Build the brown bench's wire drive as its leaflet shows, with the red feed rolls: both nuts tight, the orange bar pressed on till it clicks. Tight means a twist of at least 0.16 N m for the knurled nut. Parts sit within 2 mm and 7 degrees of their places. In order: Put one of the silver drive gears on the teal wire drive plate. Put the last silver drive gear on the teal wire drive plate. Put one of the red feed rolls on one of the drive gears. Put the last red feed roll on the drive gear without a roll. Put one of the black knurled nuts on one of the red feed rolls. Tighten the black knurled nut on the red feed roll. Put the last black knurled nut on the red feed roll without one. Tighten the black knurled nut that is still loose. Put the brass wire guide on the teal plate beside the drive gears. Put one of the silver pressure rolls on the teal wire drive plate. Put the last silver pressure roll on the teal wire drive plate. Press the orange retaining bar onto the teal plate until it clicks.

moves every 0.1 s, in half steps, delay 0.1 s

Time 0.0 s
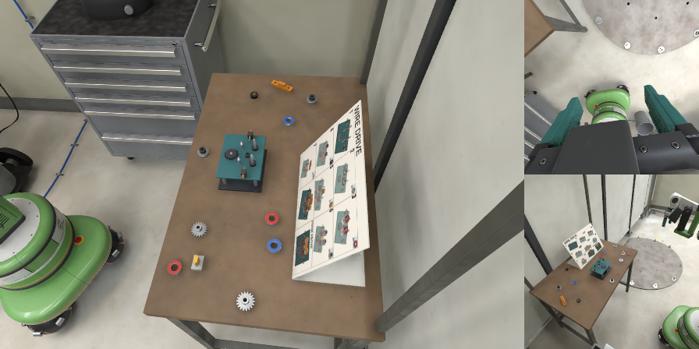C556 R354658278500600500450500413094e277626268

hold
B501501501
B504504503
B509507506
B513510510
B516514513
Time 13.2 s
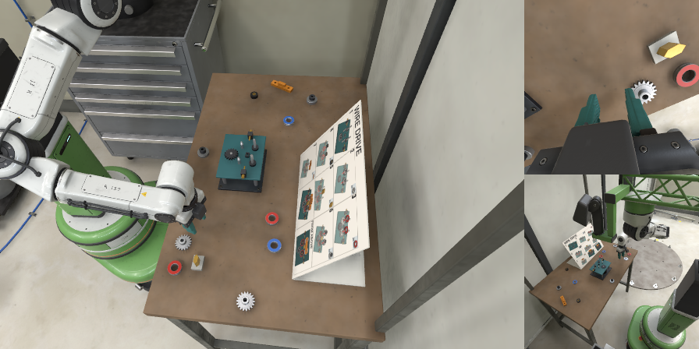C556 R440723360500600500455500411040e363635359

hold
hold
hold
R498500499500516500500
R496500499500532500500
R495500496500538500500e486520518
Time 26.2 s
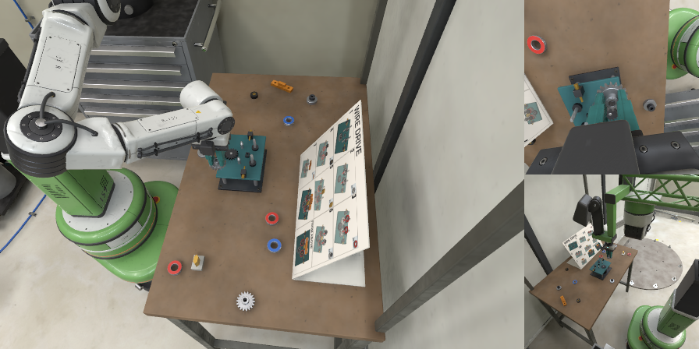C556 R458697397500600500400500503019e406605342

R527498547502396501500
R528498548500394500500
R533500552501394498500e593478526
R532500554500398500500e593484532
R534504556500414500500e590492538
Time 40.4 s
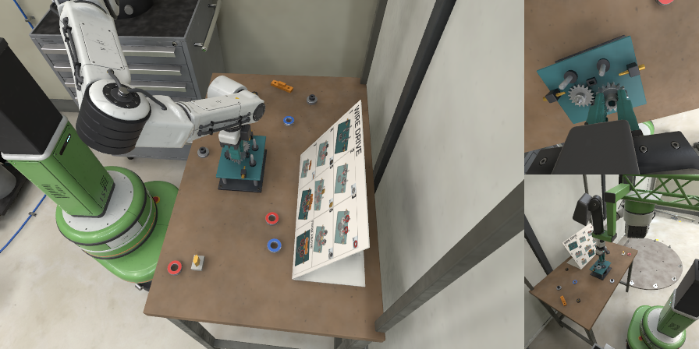C556 R471703407500600500473500404019e435599348

R500508500
R500508500
R500508500
R500508500501500498500
R500508500
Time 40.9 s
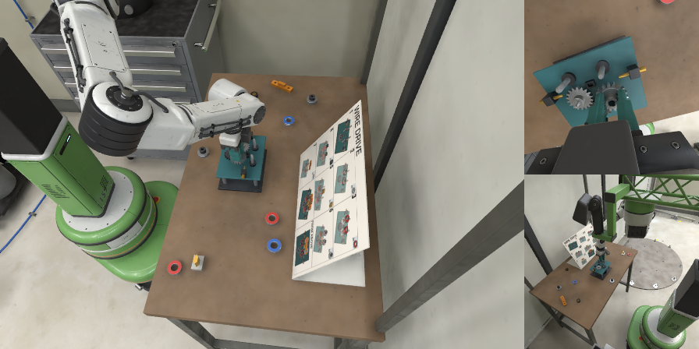C556 R471706407500600500473500404019e435601348

R500506500
R500504500
R500504500
hold
R500502500
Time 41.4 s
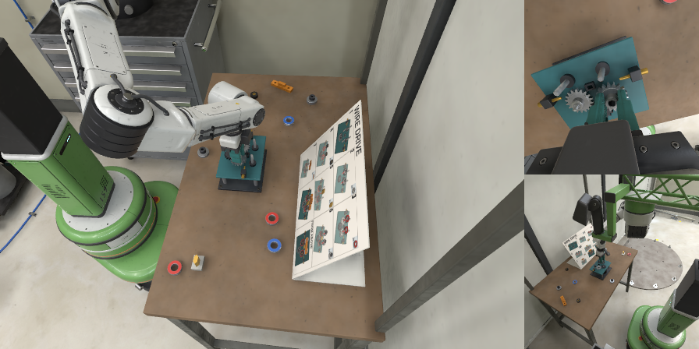C556 R471708407500600500473500404019e435602348

R500504500
R500504500
R500504500
R498506499
R498508499
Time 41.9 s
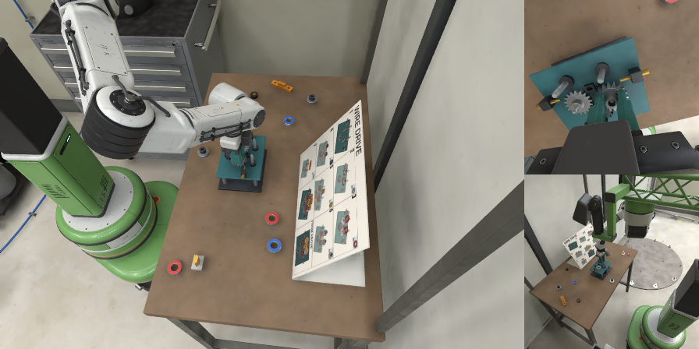C556 R471709407500600500473500404019e435603348

R500510500
R500510500
R500508500
R500508500
R500510500
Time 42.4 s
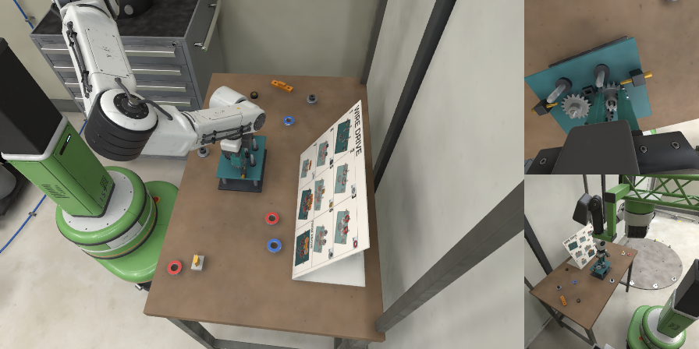C556 R471712407500600500473500404019e435605349

hold
hold
R500504500500500500514
R500504500500500500510
hold
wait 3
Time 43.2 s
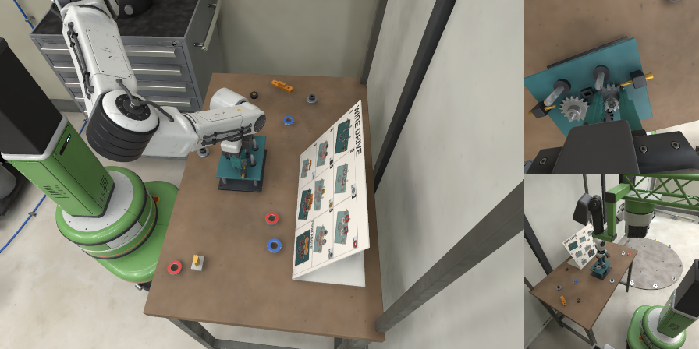C556 R471713407500600500473500404028e436606349

R498498499
R498486499
R501468498500500500531
R504444495
R507432488500498500500e485446490
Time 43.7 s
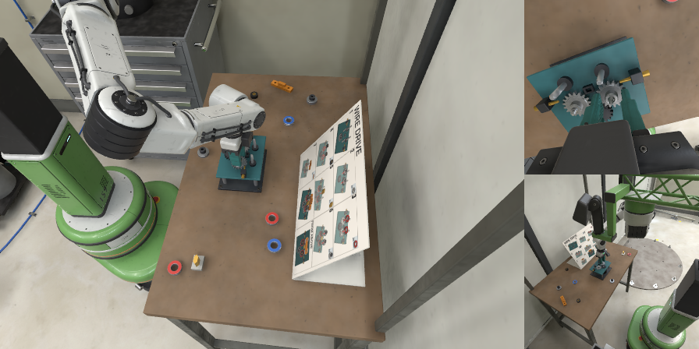C556 R471708406500600500473500404029e435603349

R525444458e477454489
R543470429500498500500
R556494413500496500500
R554514412
R553534416500496500500
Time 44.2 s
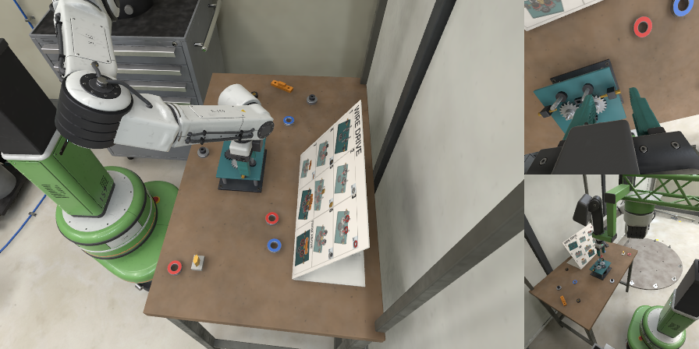C556 R481699391500600500476500403057e430593346

R548550422500496500500
R542564433498496499500
R535570443498496499500
R527566455
R520556465
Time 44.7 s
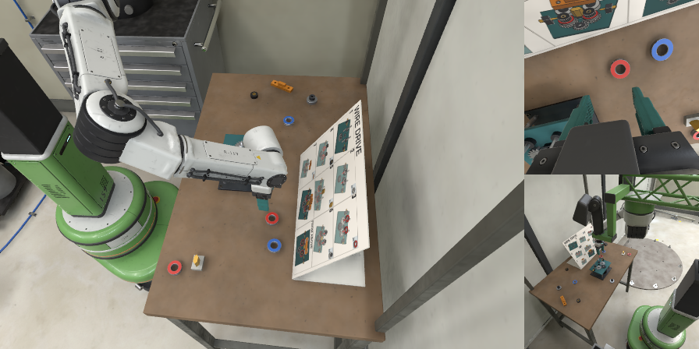C556 R492714372499600500479500402060e431604347

R515540478
R510526485
hold
R501502496500498500500
R500500500
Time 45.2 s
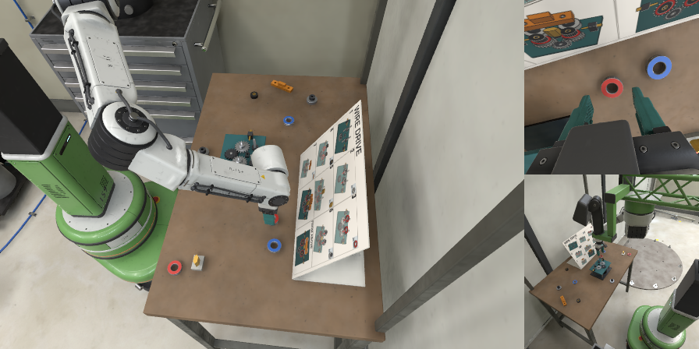C556 R495722367500600500479500402060e433612349

hold
hold
hold
R499510502
R497522501
R498532499501502498500
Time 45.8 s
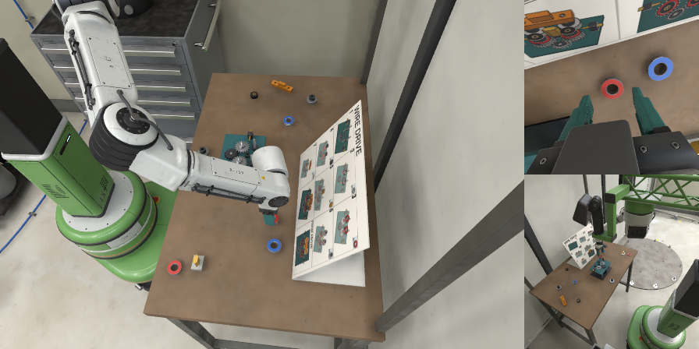C556 R495724368500600500480500402060e433613349

R499536497
R498534499
R499528502
R499520502
R500514500
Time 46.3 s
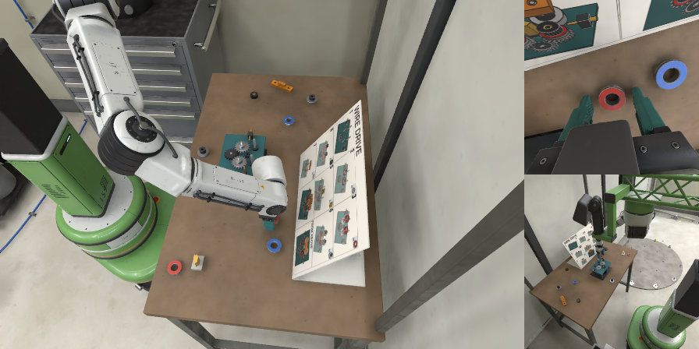C556 R494733368500600500479500402060e434619351

hold
hold
R500500500498500499460
R500500500498500499460
R500500500500500500460
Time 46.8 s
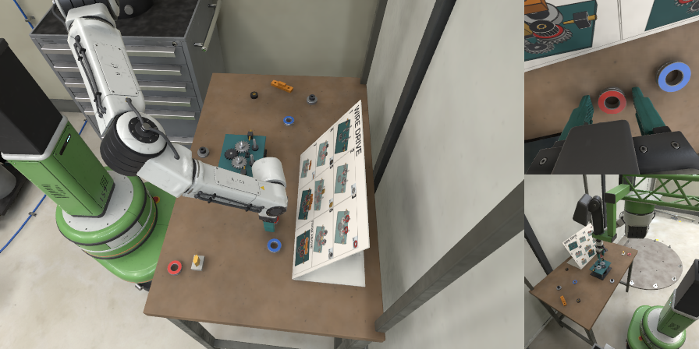C556 R494734367501600500479500402060e434621351

hold
hold
R500498500500500500460
R500498500500500500460
R500498500500500500460
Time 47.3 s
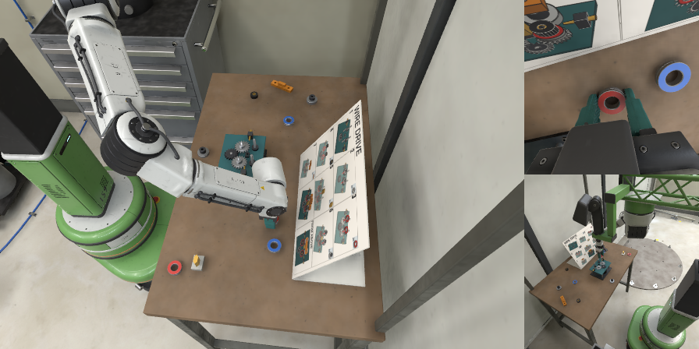C556 R495734367501600500479500402039e434621351

hold
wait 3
R499484502
R499464502
R498438506500498500500e489460485
R494420515500494500500
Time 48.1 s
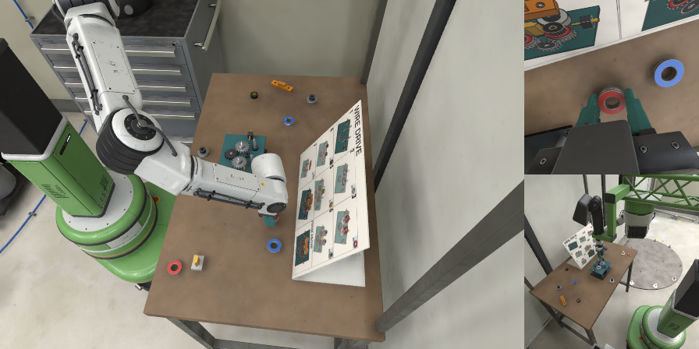C556 R494729368501600500479500402039e434618350

R487408532500490500500
R480408550501488503500
R474414565501484503500
R469422572502482501500
R464442585500482500500
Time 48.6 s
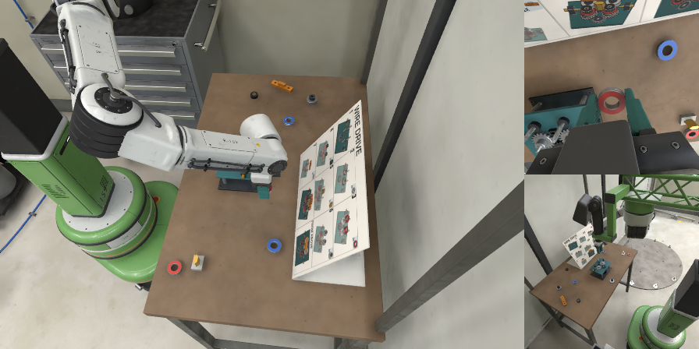C556 R490706380500600500491500400039e431600347

R462464597499482502500
R459484602501482503500
R458494602502482501500e540506518
R458500602502484501500e546518520
R461504599500486500500e551526524
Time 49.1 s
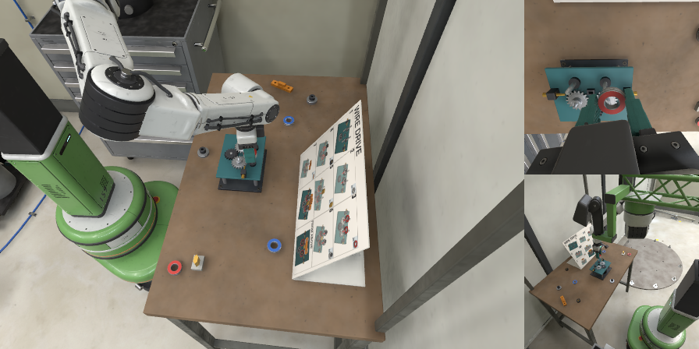C556 R479699405500600500507500400039e438593349

R466514579500490500500
R474526561502494501500
R486528535
R494526515
R499516504
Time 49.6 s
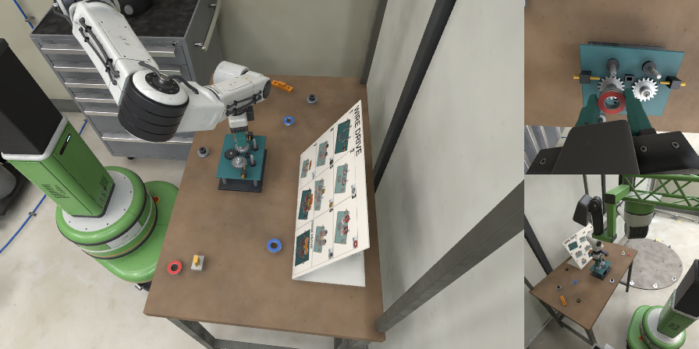C556 R473704422500600500514500401039e449601355

hold
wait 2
R500500500
R498504499498500499500
R498508499
R500508500
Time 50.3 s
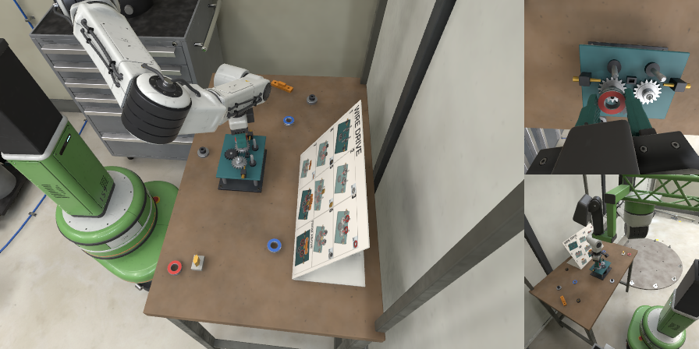C556 R473706422500600500513500401039e450603356

R501508498
R498506499
R498506499
R500506500
R500504500
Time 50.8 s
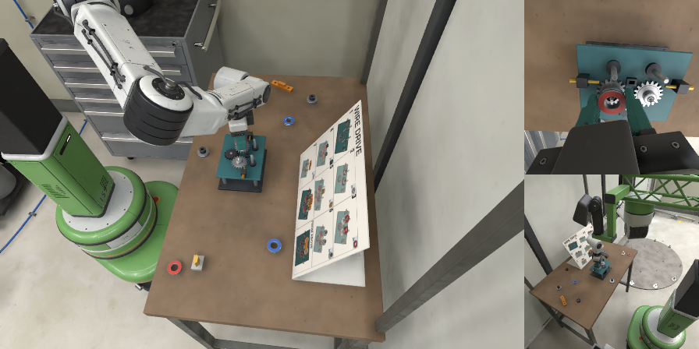C556 R472709422500600500513500401039e450605356

R498502499
hold
R502500501
hold
R501500498
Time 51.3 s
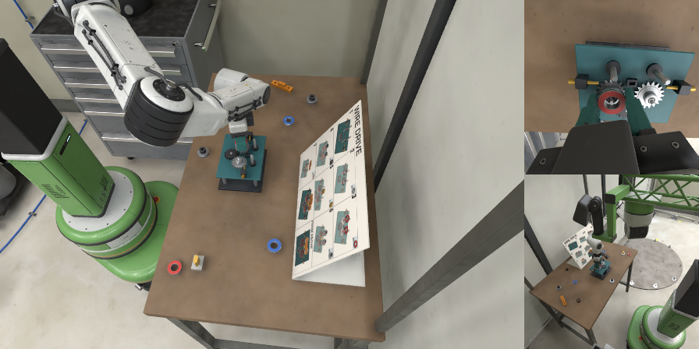C556 R473709422500600500513500401039e450606356

hold
R498500499
R497502501
R499504502
R500506500
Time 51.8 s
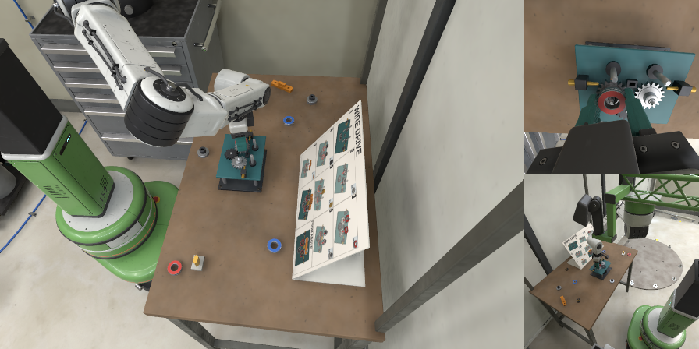C556 R472710422500600500513500401039e450606356

R500508500
R500508500
R500508500
R500506500
hold
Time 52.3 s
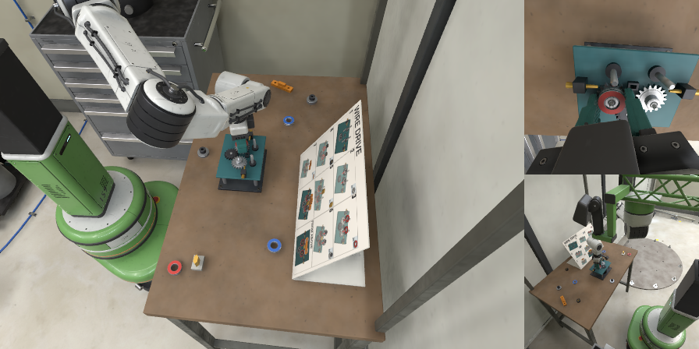C556 R473712422500600500513500401039e450607357

hold
R500502500500500500514
R500502500500500500509
hold
hold
hold
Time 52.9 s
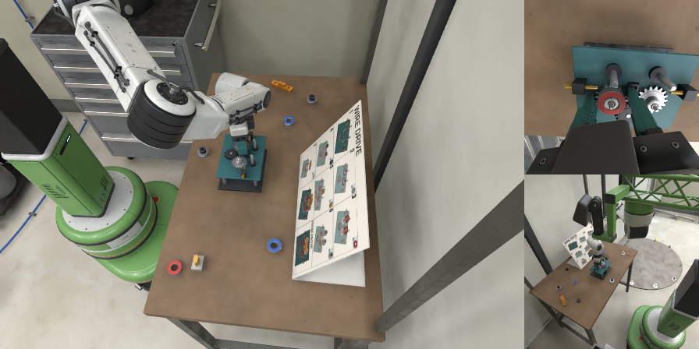C556 R473713422500600500514500401048e450608357

hold
R500490500
R500476500
R496458494500500500512
R490442483500502500500e475456482
R478444459500508500500
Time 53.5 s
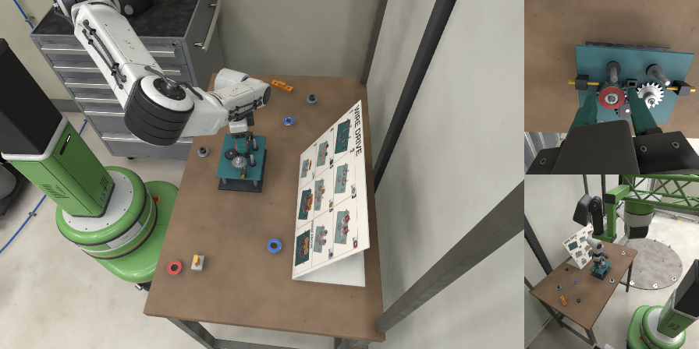C556 R472708421500600500514500401048e450604356

R463464430500514500500
R454484409500520500500
R452494404500522500500
R452500404500524500500e394470469
R450504405500528500500e390474474
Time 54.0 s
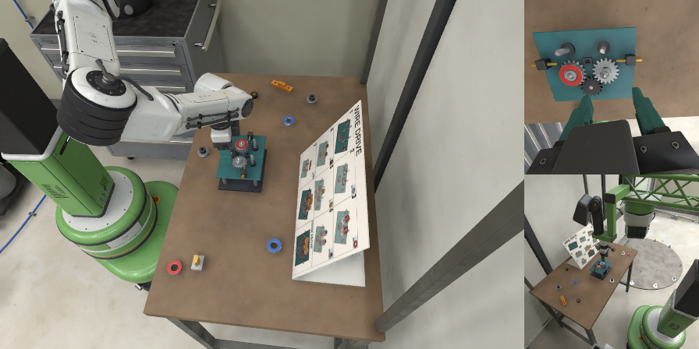C556 R463699403501600500500500400060e429591346

R450510405500530500500e397480483
R453518406500530500500e393500488
R453526406500530500500e386524494
R453530408500530500500e401522500
R454534409500530500500e414522505
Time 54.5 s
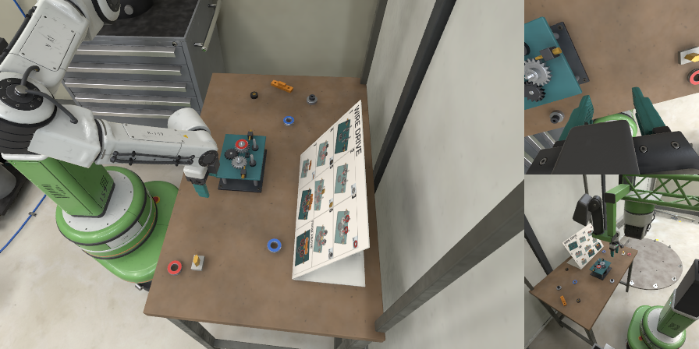C556 R450703377501600500473500404060e399589342

R456536410500530500500e413538508
R454538411500528500500
R454538411500528500500e437532514
R456536411498526499500e445532515
R457536414498524499500e441548519
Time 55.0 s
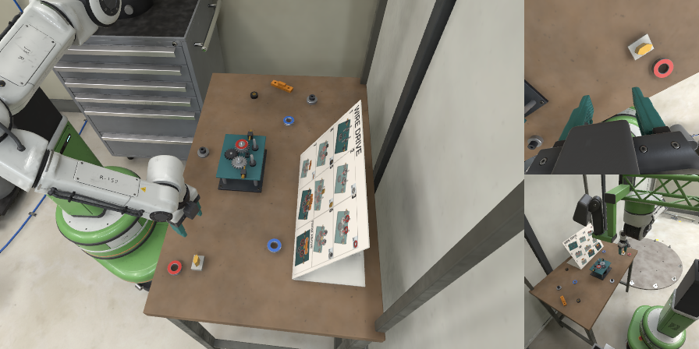C556 R437713353500600500448500415060e378597344

R462532422500520500500e451550519
R467526435500514500500e469532513
R474518451498510499500e486518507
R483514467e491514505
R489508478500504500500
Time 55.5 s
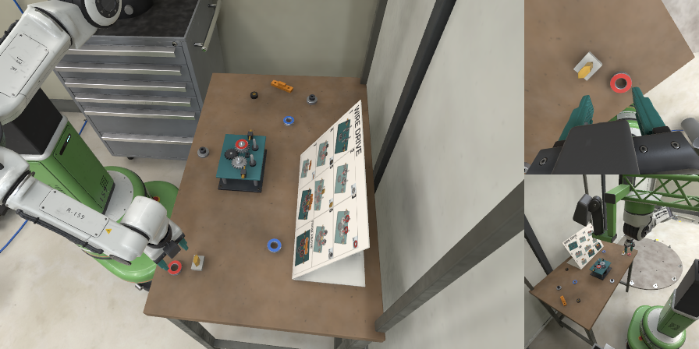C556 R428721334501600500435500424060e368607348

hold
hold
hold
R500510500
R498522499499500502500
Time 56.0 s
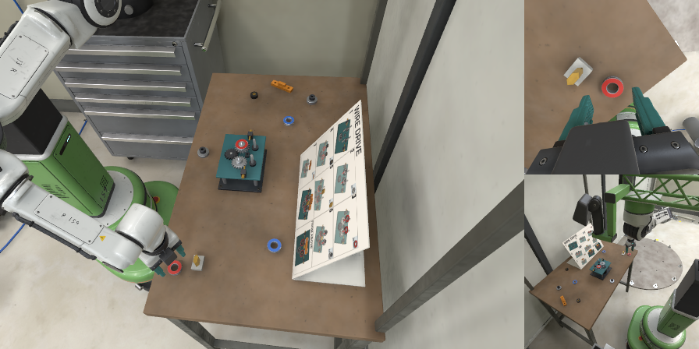C556 R426722332501600500434501425060e367608349

R497532501
R499538502
R500536500
R500528500498500499500
R500520500
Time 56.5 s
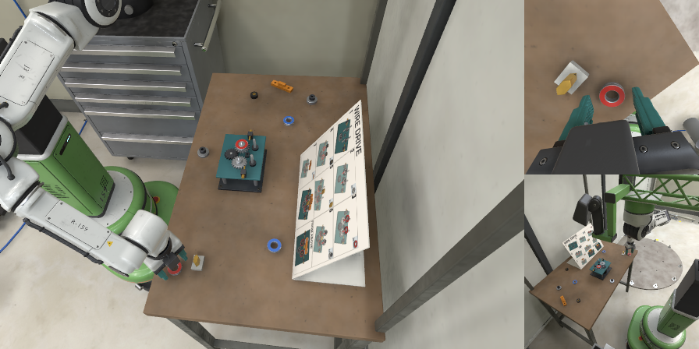C556 R426730331500600500433500425060e369614349

R500514500
hold
hold
R500500500500500500460
R500500500500500500460
R500500500500500500460
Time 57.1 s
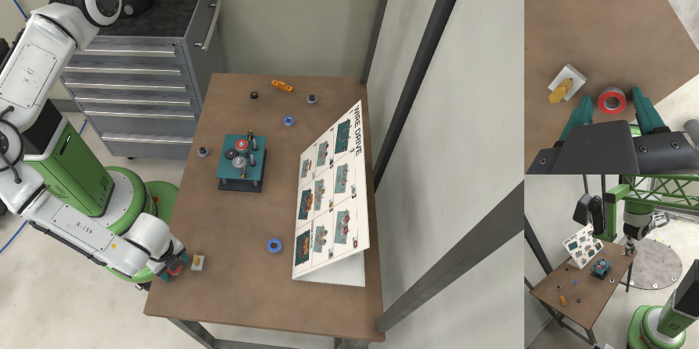C556 R426734331500600499433499425060e370617349

hold
R500498500500500500460
R500498500500500500460
R500500500500500500490
R500500500500500500490
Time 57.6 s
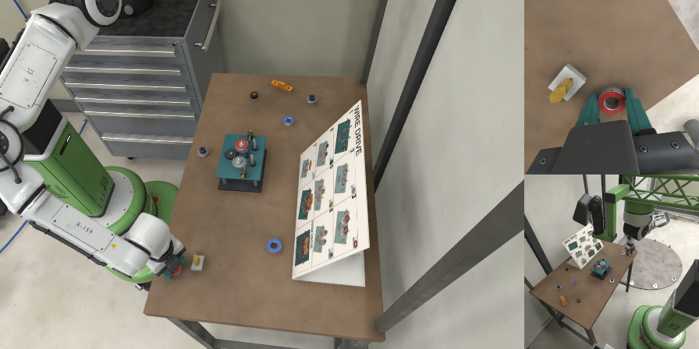C556 R426734331500600499433499425039e370617349

R499498502500500500490
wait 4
R500500500
hold
hold
hold
R500484500
R502464501
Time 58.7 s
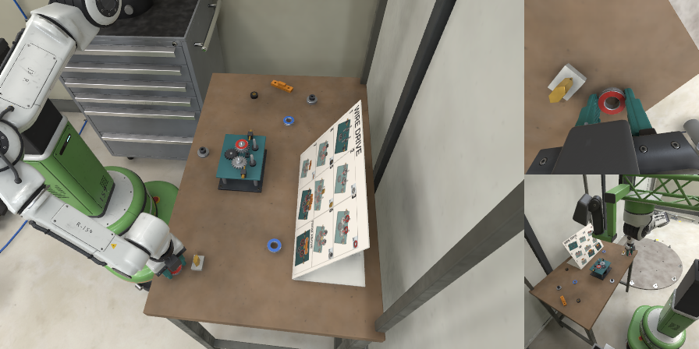C556 R426734332500600499433499425039e370617349

R505442509
R514430525500498500500
R529434550502492501500e503456493
R544448573502490501500
R550458586500490500500
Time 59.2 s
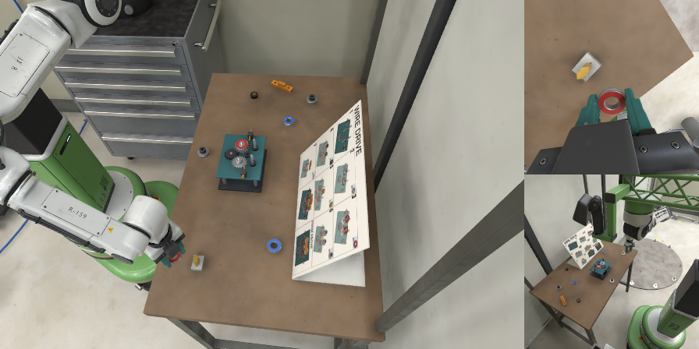C556 R429720337500600499435500424039e369606348

R551460589500488500500
R553460590502486501500
R553462590502486501500e553488486
R553462590500486500500e556494488
R553462590500486500500e566498490
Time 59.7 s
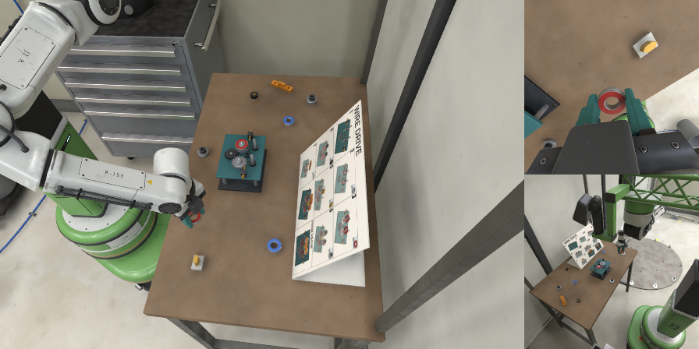C556 R443709361500600500444500417039e381599344

R553464590502486501500
R553466590502486501500
R554474592500488500500
R556482593500488500500e594524503
R554492592500488500500
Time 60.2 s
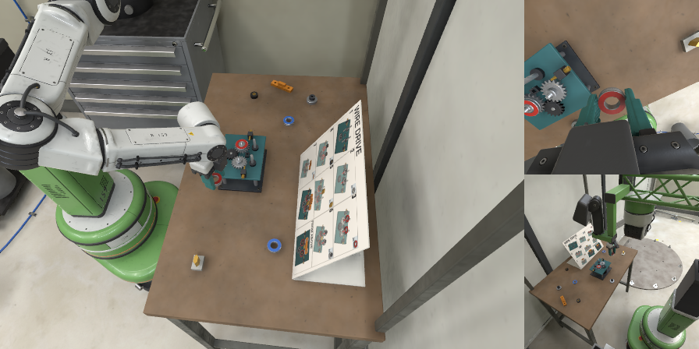C556 R458700385500600500455499411039e401599341

R550502586501490498500
R542514573501494498500
R531524553502496501500
R518528531
R506526513
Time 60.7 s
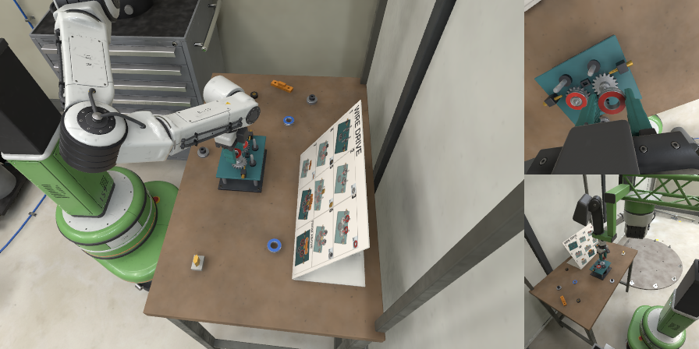C556 R470702405500600500462500407039e424608345

R501516503
hold
hold
hold
R500500500498500499500
R500504500
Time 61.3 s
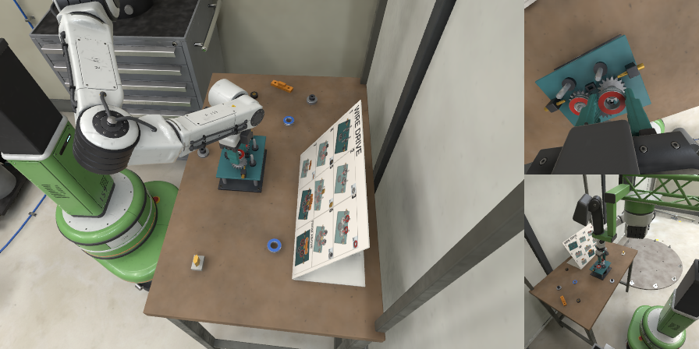C556 R471706407500600500462500407039e427611347

R497506501
R498508499
R500508500
R500508500498500499500e497512501
R500506500
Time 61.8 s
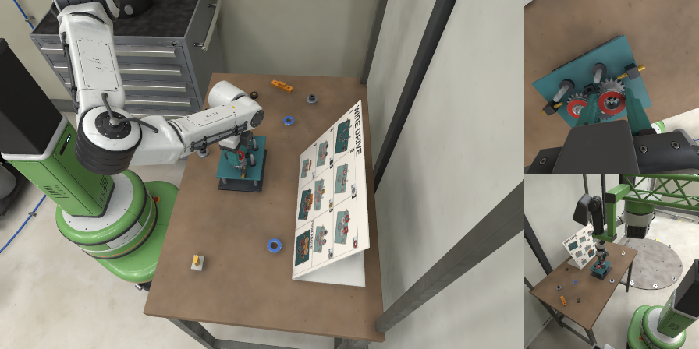C556 R471708407500600500462500407039e427613347

R500506500
hold
R497502501
hold
R502500501
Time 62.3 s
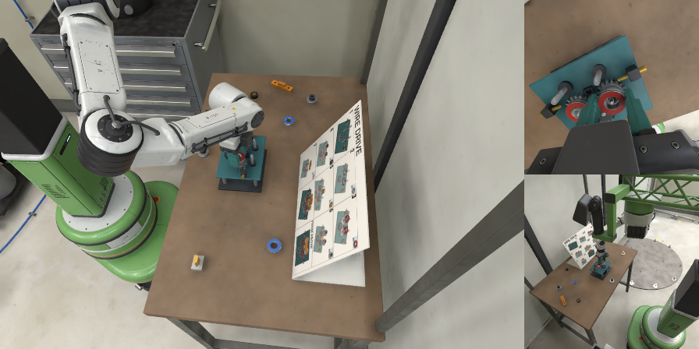C556 R471709407500600499462499407039e427614347

hold
R501500498
hold
R496500499
R497502501
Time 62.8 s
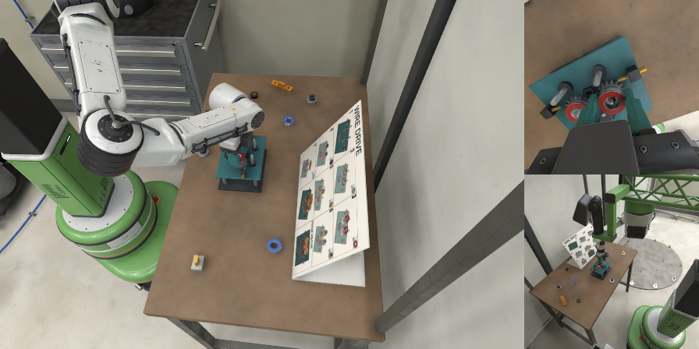C556 R471709406500600499462499407039e427614347

R499504502
R500506500
R500508500
R500510500
R500510500
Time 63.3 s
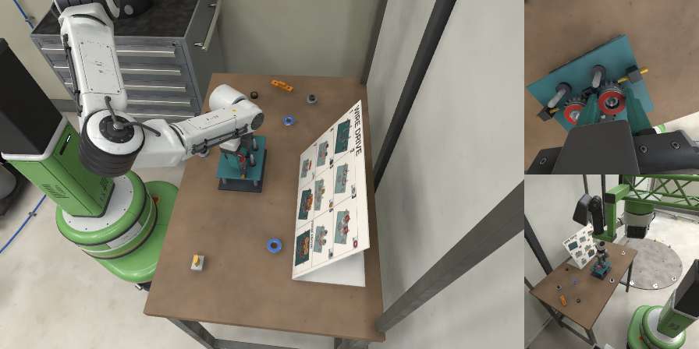C556 R471711407500600499462499407039e427615347

R500506500
hold
hold
R500498500
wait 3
R500500500500500500514
R500500500500500500509
hold
hold
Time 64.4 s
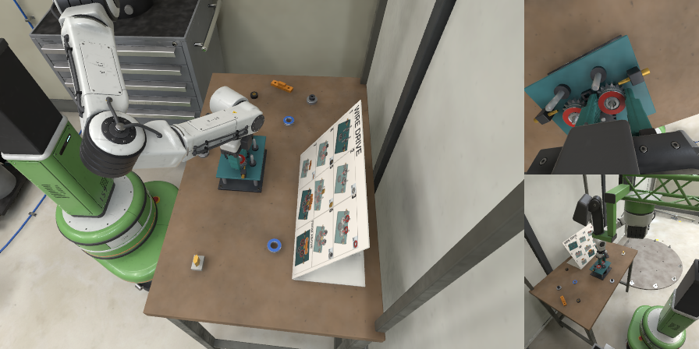C556 R471712407500600499462499407039e427616348

hold
hold
R500494500
R500480500
R503462503
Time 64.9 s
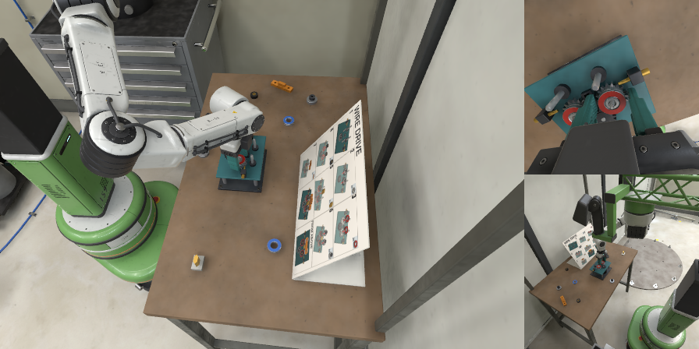C556 R471712407500600499462499407048e427616348

R512444509500502500500
R531440521501506498505
R557456540500514496500e553496519
R579478555496520494500e578520535
R590492561496524494500
